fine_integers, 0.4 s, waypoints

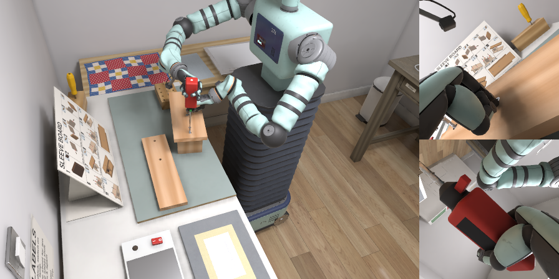R 458 149 1181, 47 88 -6, -88 47 1, 18, tips 10 27 102, 16 67 109, 3 46 104. L 403 22 988, 36 -13 -92, -93 6 -37, 0, tips 18 -37 68, 15 -42 105, 6 -36 63. Base. Camera 803 979 1867, -33 -63 -70, -91 42 5
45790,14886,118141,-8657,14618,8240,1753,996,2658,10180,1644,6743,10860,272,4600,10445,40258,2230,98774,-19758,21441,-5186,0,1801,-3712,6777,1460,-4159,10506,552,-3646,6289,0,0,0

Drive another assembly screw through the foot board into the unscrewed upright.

45937,14800,117138,-8616,14677,8214,179,1834,6466,7873,1626,4548,10558,467,3410,9648,40366,2182,97220,-19869,21576,-4922,0,1797,-3709,6773,1507,-3688,10318,554,-3644,6279,-8,-1,0
